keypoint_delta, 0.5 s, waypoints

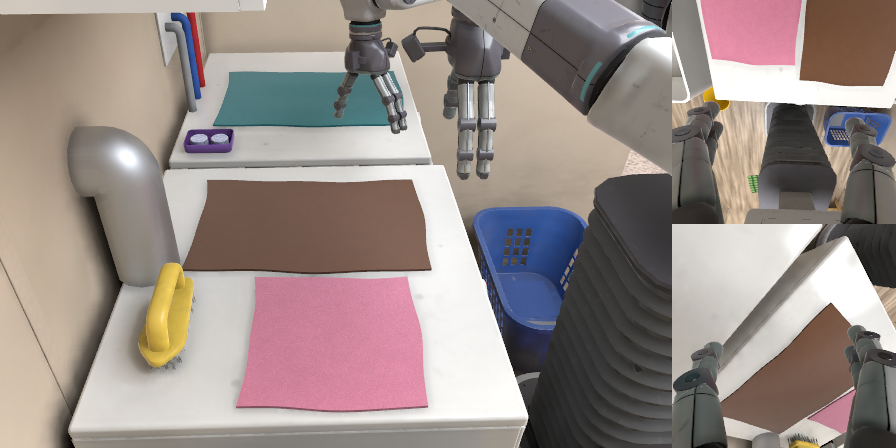R 61 522 1019, 5 99 -16, 75 -15 -65, 126, tips 0 -75 146, 12 74 147, -12 74 147. L 158 359 653, 0 100 0, -3 0 100, 126, tips 0 75 145, 12 -74 147, -12 -74 147. Camera 631, 0 61 79, 100 0 0

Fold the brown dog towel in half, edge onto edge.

R485473456474484517508522559 L500500500500499499500499499
